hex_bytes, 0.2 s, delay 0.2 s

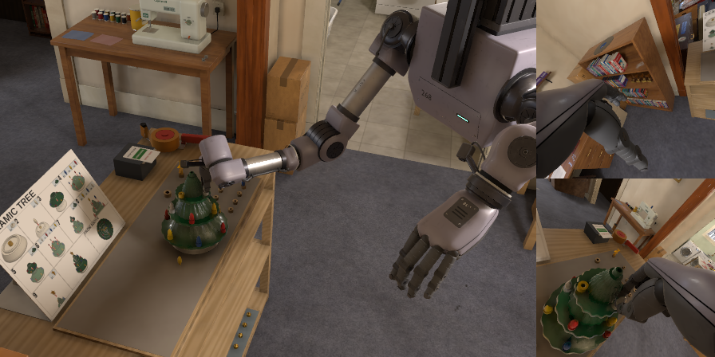R -144 994 1285, -4 100 0, -15 -1 99, 0, tips 14 36 124, 21 57 126, 5 45 63, -12 43 56, -28 40 51. L 275 617 610, 0 100 0, 88 0 48, 96, tips 15 12 123, 26 -105 124, 5 -106 125, -16 -106 122, -40 -102 103. Base. Camera 2083, 2 60 80, 100 -4 0

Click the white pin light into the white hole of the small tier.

8067FA817800800800FFF800800800800800800800800800800800800800800800800800800800800800000800800800800800800800800800800800800800800800800800800
